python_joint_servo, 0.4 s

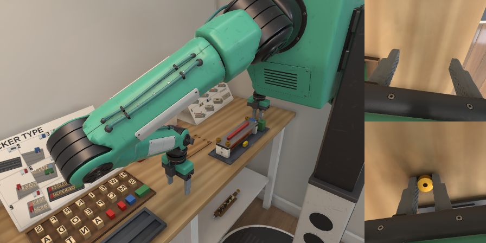R joints -16 25 6 103 26 -87 90, 358 -429 16, 0 0 -100, -100 0 0, 21. L joints 40 60 -97 122 37 -66 -14, 301 270 62, 0 1 -100, -100 0 0, 73. Torso joints 852. Base. Camera -172 723 694, 61 -63 -49, -74 -67 -5
right.servo_j([-0.286, 0.443, 0.099, 1.789, 0.454, -1.524, 1.574])
right.gripper.move(0.021)
left.servo_j([0.695, 1.040, -1.693, 2.125, 0.653, -1.144, -0.240])
left.gripper.move(0.073)
torso.move(0.852)
base.move(0.000, 0.000, 0.000)

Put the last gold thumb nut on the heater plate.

right.servo_j([-0.322, 0.468, 0.132, 2.016, 0.490, -1.702, 1.657])
right.gripper.move(0.011)
left.servo_j([0.688, 0.862, -1.669, 2.154, 0.635, -1.311, -0.116])
left.gripper.move(0.032)
